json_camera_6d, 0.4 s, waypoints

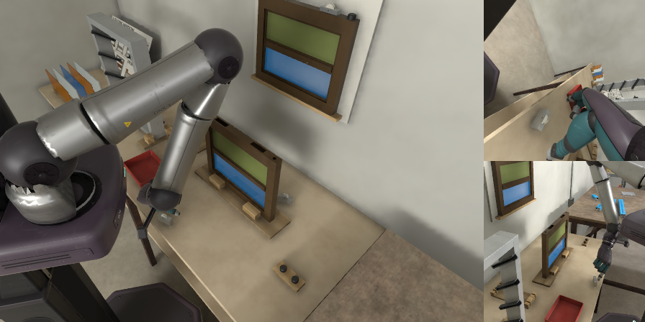R -251 140 961, 20 39 90, -89 -31 33, 70, tips 15 -11 123, 16 104 124, 5 43 80, -10 40 66, -21 39 59. Camera 845, 0 -73 -68
{"arm": {"position": [-0.251, 0.140, 0.961], "rotation": [-0.411, 0.866, -0.285, -0.890, -0.313, 0.331], "gripper": 0.070, "thumb": [0.015, -0.011, 0.123], "index": [0.016, 0.104, 0.124], "middle": [0.005, 0.043, 0.080], "ring": [-0.010, 0.040, 0.066], "little": [-0.021, 0.039, 0.059]}}

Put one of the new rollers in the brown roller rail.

{"arm": {"position": [-0.251, 0.147, 0.968], "rotation": [-0.411, 0.866, -0.285, -0.890, -0.313, 0.331], "gripper": 0.050, "thumb": [0.015, 0.005, 0.124], "index": [0.015, 0.091, 0.125], "middle": [0.006, 0.043, 0.075], "ring": [-0.010, 0.041, 0.066], "little": [-0.021, 0.039, 0.059]}}
